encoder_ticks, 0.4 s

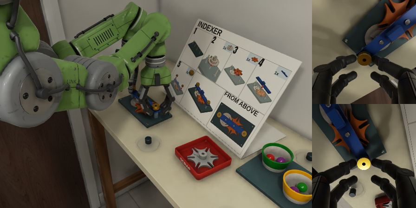R joints -30 1 50 47 132 127 -167, 474 19 60, -4 -7 -100, 88 -47 0, 27, tips 18 -21 146, 18 22 146, -18 21 147, -18 -21 146. L joints -3 6 16 88 108 155 161, 470 197 59, -10 10 -99, -69 -72 0, 27, tips 18 21 147, 18 -22 146, -18 -21 147, -18 21 146. Torso joints 825. Base. Camera 63 -575 569, 47 68 -56, 82 -58 -1
1705,2063,2611,2583,3555,3496,144,27,18,-21,146,18,22,146,-18,21,147,-18,-21,146,2008,2119,2225,3046,3275,3816,3879,27,18,21,147,18,-22,146,-18,-21,147,-18,21,146,825,0,0,2048

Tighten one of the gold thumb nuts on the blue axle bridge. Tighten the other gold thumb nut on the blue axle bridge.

1706,2074,2588,2602,3555,3516,299,23,18,-19,146,18,21,147,-18,16,146,-18,-16,146,2003,2107,2239,3045,3295,3774,3747,5,18,6,141,18,0,138,-18,1,138,-18,-1,138,825,0,0,2048
